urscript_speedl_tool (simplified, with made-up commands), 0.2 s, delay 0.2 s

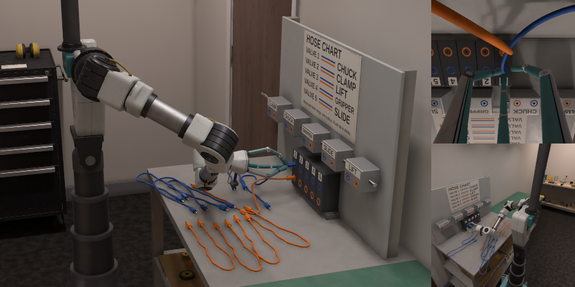R 242 923 2295, 94 18 28, -16 -49 86, 14, tips 0 -7 199, 21 15 200, -6 5 199. Base. Camera 1025, 0 34 94, 100 -1 0

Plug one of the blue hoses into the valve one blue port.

speedl(in_tool([-0.056, 0.036, -0.071, 0.08, 0.23, 0.02]), a=5)
rq_move(235)
set_thumb([0.000, 0.000, 0.000])
set_index([0.003, -0.007, 0.002])
set_middle([0.003, -0.014, 0.008])
set_base([0.000, 0.000, 0.00])
